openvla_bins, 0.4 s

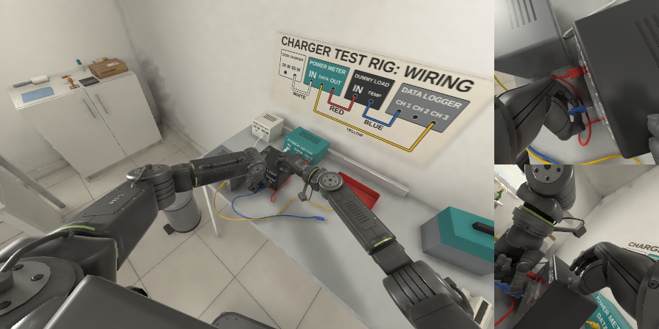R 125 6 723, -41 12 91, -45 -89 -9, 12, tips 13 28 103, 20 53 105, 5 53 105, -8 34 55, -18 33 50. L 73 93 774, 66 57 49, 66 -14 -74, 2, tips 12 -27 90, 16 -46 92, 5 -38 53, -9 -36 47, -18 -35 43. Base. Head 18 47. Camera 660, 0 -68 -73

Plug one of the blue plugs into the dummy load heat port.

128 128 128 128 128 128 143 128 127 128 128 128 128 128 128 128 128 128 128 128 128 128 130 125 129 126 128 130 0 128 128 128 128 128 128 128 128 128 128 128 128 128 128 128 128 128 128 128 128
